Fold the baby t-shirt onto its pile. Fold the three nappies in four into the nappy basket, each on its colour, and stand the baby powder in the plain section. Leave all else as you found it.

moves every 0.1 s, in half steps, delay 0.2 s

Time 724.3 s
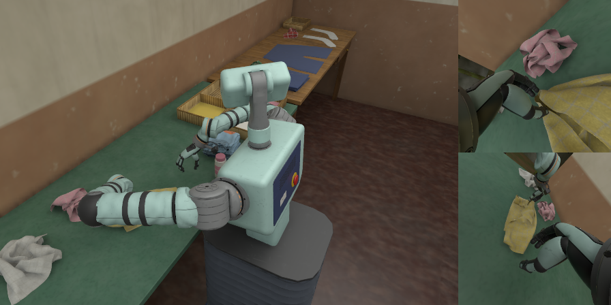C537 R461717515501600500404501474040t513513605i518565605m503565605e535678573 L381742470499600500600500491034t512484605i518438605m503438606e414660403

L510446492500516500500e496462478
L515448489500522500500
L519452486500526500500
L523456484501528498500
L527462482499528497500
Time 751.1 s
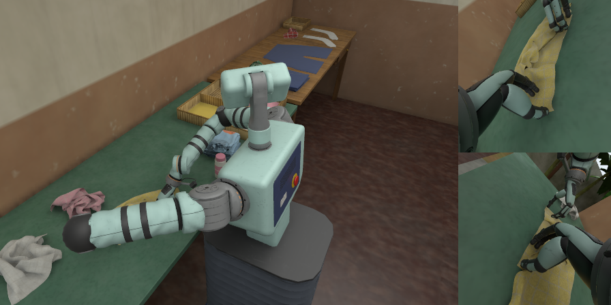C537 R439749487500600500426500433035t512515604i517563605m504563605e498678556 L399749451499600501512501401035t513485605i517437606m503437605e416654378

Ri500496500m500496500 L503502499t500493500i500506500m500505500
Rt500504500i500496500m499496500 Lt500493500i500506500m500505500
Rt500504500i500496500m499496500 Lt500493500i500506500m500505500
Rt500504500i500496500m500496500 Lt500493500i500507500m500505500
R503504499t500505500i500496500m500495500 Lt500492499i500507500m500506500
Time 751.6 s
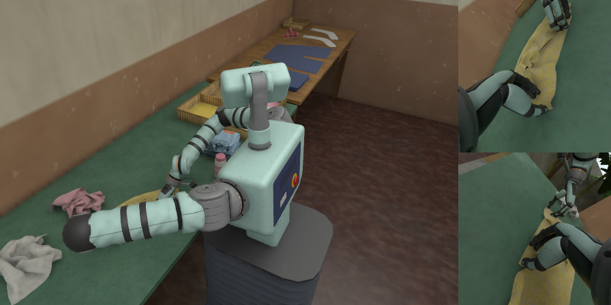C537 R439749487501600500426500433026t512519604i517558605m504558605e498678556 L398749451500600501512501401023t512480605i517445606m503444605e416654378

Ri500496500 L503504499500500500500t500491499i500507500m500506500
Rt501505500i500496500m500495500 Lt501491499i500507500m500506500
R502502501t501505500i500496500m500495500 L503502499i500508499m500506500
Rt501505500i500495500m500495500 Lt500495500i500508498m500506500
Rt500505500i500495500m500495500 Lt500495500i500507498m500506500
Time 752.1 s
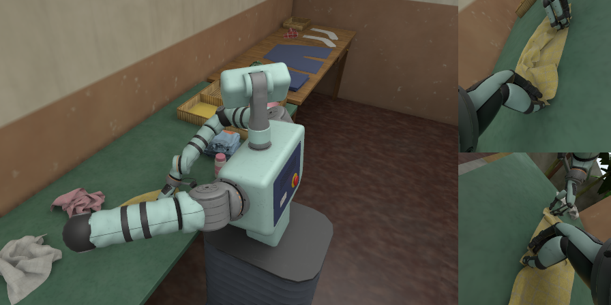C537 R439749487501600500426500433016t512523605i517553605m503552605e498678556 L399749452500600501512501401005t513470605i518454606m503453606e416654378

Rt500506500i500495500m500495500 L502502497t500495500m500505500
Rt500506500i500495500m500495500 Lt500493500m500505500
Rt500506500i500495500m500495500 L503504499t500493499
Rt500506500i500495500m500495500 Lt500492499i500501500m500501500
Rt500506500i500494499m500495500 Lt500491497i499504498m500502498
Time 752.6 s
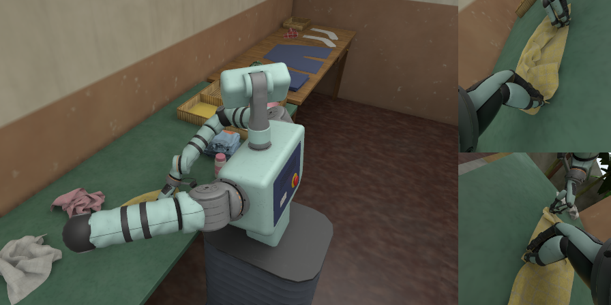C537 R439749487500600500426500433003t512530605i517546606m503544605e498678556 L399749451500600501512501401000t513467606i518460605m503460606e416654378

Rt501503499i500494498m500495499 Lt501486496i499508497m500504498
Rt501507498i500496499m500497499 Lt501485495i499508497
R502506501t501512496i500493497m501496497
Rt502516495i499491497m501495497
hold
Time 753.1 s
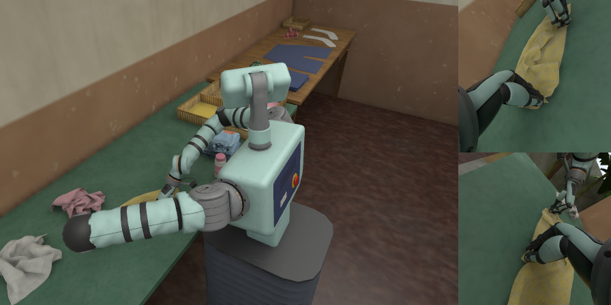C537 R439749487500600500426500433000t512530606i518544606m503541606e498678556 L399749451500600501512501401000t511465606i518461605m503462605e416654378

R503502499t502521493i498488495m500492497 L501500498t503481493i498511495m501505497
R503494499t503530486i498482491m501489494 L503492499t504471487i497516491m502508495
R503484499t504534483i498479489m501488493 L504482501t505467483i496519489m502510494
R504472498500498500500t505534483 L504470501i497519489
R508464498 L506464502
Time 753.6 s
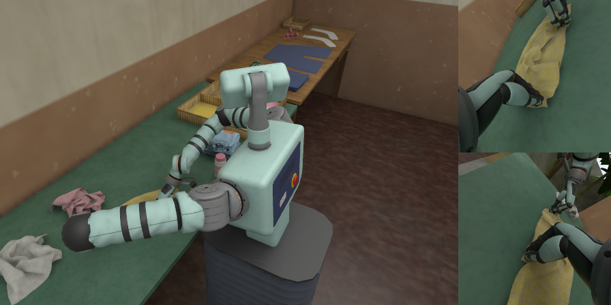C537 R438748487500600500426501433000t512531606i517542605m502542606e498678557 L398748451500600501512501401000t510461605i517461604m502462605e416653378

R512464501 L507462500
R512464503m501486492 L507462500
R511464505 L508464498t501504500i500496501m500497499
R511468505 L507468497
R508474506 L508474498498500499500
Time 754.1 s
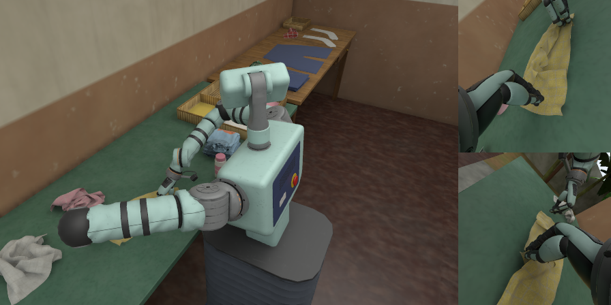C537 R440740487501600500427501432000t513532605i518542606m503543607e498672559 L399739451499600501512501401000t511459604i518462604m503461606e417647376

R508484503t503532483m502491495 L507482497t503487495i498508497m501504498e501484503
R504492501 L506492499t505475487i497517492m501509496e499492504
Lt505475487m501509495e499500504
Lt503495498i500504498m501503498
Lt502505502i500497501m501499500
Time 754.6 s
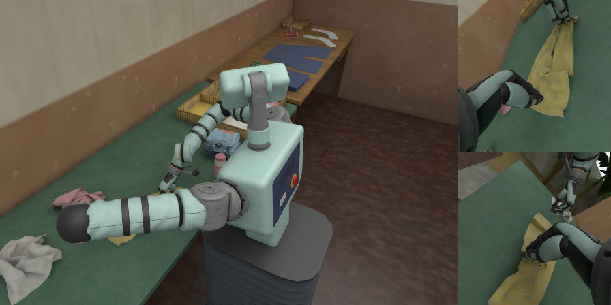C537 R441735488501600500427501432000t514533605i518542606m503538605e499669561 L400735451500600500512500401000t511459603i518461604m503459605e418642375

hold
Lt504486494i498509496m501506497
Lt504485494
Lt504487494
Lt504490496i500508497m501506497
Li501507497
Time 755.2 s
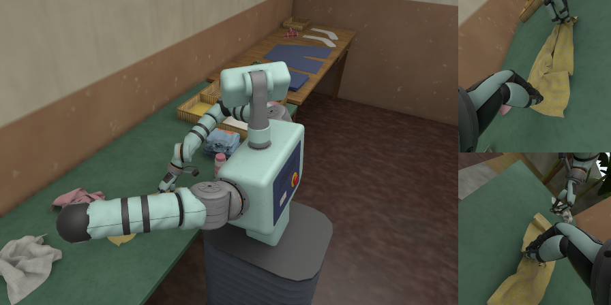C537 R441735488501600500427501432000t514533605i518542606m503538604e499668561 L400735451500600500512500401000t510459603i516461604m503457606e418642375

Lt504491496i501506497m501506497
Lt503496499i500502499m500504498
Lt502504501i500497501m500501499
hold
Li500497501
Lt503494498i499503499m501504498
Lt504489496i499506497m501505497
Lt504487495i499508497m501506497
